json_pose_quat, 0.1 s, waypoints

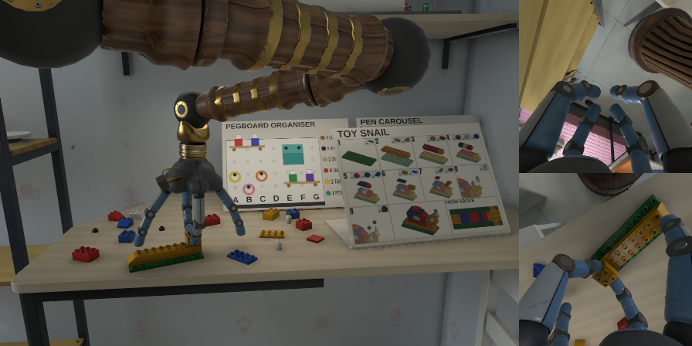R 531 -198 48, -4 6 -100, 85 53 0, 25, tips 0 -22 177, 116 0 177, 0 23 177, -116 0 177. L 387 428 295, 0 0 -100, 0 -100 0, 30, tips 0 25 178, 25 0 178, 0 -25 178, -25 0 178. Camera -227 -487 374, 96 17 -23, 17 -99 -2
{"right": {"position": [0.531, -0.198, 0.048], "rotation": [0.031, -0.485, -0.874, -0.017], "gripper": 0.025, "thumb": [0.000, -0.022, 0.177], "index": [0.116, 0.000, 0.177], "middle": [0.000, 0.023, 0.177], "ring": [-0.116, 0.000, 0.177]}, "left": {"position": [0.387, 0.428, 0.295], "rotation": [0.001, -1.000, 0.002, -0.001], "gripper": 0.030, "thumb": [0.000, 0.025, 0.178], "index": [0.025, 0.000, 0.178], "middle": [0.000, -0.025, 0.178], "ring": [-0.025, 0.000, 0.178]}}

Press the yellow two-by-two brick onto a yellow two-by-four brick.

{"right": {"position": [0.531, -0.197, 0.041], "gripper": 0.010, "thumb": [0.000, -0.002, 0.165], "index": [0.115, 0.000, 0.177], "middle": [0.000, -0.007, 0.159]}, "left": {"position": [0.386, 0.428, 0.295], "ring": [-0.025, 0.000, 0.179]}}
